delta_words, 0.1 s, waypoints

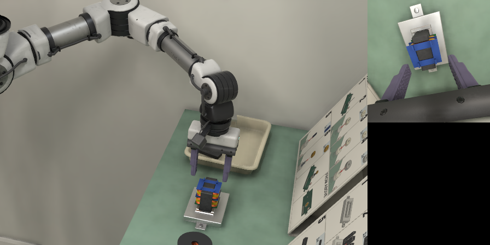R 119 824 1174, 0 100 0, -97 0 24, 64. Camera 921, 4 51 86, 100 -7 0

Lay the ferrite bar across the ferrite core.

R up 20 away 30 cw 10
